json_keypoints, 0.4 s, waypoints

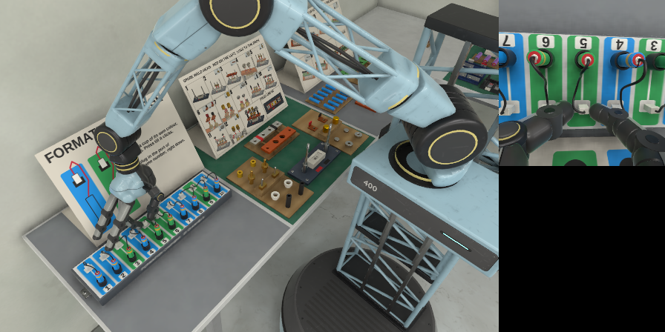R 554 -492 62, 6 16 -98, 99 9 7, 17, tips 0 -22 176, 30 125 157, 0 19 178, -30 125 157. Base. Camera 779 184 915, -48 -52 -70, -74 67 1
{"arm": {"points": [547.4, -511.5, 180.3, 535.6, -493.5, 60.8, 572.7, -489.9, 63.5], "thumb": [0.0, -21.7, 175.7], "index": [30.3, 124.6, 156.9], "middle": [0.0, 18.9, 178.1], "ring": [-30.3, 124.9, 156.7]}, "base": [0.0, 0.0, 0.000]}

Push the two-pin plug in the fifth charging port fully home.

{"arm": {"points": [548.7, -510.8, 180.5, 541.9, -492.2, 61.4, 568.9, -489.6, 63.3], "thumb": [0.0, -16.0, 175.7], "index": [30.3, 124.9, 156.6], "middle": [0.0, 13.9, 178.1], "ring": [-30.3, 125.0, 156.6]}, "base": [0.2, 0.0, 0.000]}
